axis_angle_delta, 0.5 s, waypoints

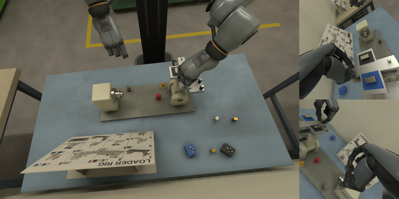R 493 -171 322, 1 0 -100, 97 26 1, 10, tips 18 28 108, 25 63 109, 6 45 64, -14 43 56. L 610 63 277, 0 1 -100, -32 95 1, 0, tips 21 -34 123, 24 -56 123, 6 -45 63, -14 -43 57. Base. Camera 881 -76 752, -40 -1 -92, 10 99 -5

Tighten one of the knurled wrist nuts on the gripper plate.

right position: 0.3 0.0 -0.1; rotation: -0.11 0.99 0.06 0.2; gripper: 0.0; thumb: 0.1 0.5 -0.2; index: 0.0 -0.5 -0.2; middle: 0.0 0.0 0.0; ring: 0.0 0.0 0.0
left position: 0.6 -0.1 0.0; rotation: 0.00 0.01 -1.00 50.2; thumb: -0.3 -1.0 -0.3; index: -0.1 0.8 -0.2; middle: 0.0 0.0 0.0; ring: 0.0 0.0 0.0
base: 0.0 0.0 0.1
